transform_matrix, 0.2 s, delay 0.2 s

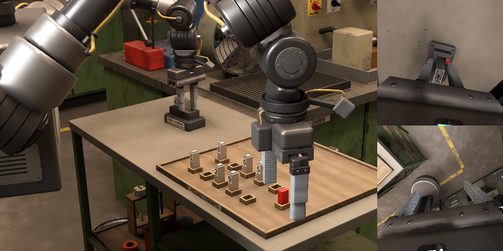R 461 -389 1089, 0 0 -100, 0 -100 0, 110. L 502 547 918, 0 0 -100, -88 -47 0, 35. Camera 173 -1159 1510, 18 92 -35, 98 -20 -4
right matrix: 1.000 0.000 0.000 0.461 0.000 -1.000 0.000 -0.389 0.000 0.000 -1.000 1.089; gripper: 0.110
left matrix: 0.469 -0.883 0.004 0.502 -0.883 -0.469 -0.002 0.547 0.003 -0.002 -1.000 0.918; gripper: 0.035

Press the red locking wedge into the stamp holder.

right matrix: 1.000 -0.001 0.000 0.461 -0.001 -1.000 0.000 -0.389 0.000 0.000 -1.000 1.089
left matrix: 0.469 -0.883 0.004 0.504 -0.883 -0.469 -0.002 0.533 0.003 -0.003 -1.000 0.962
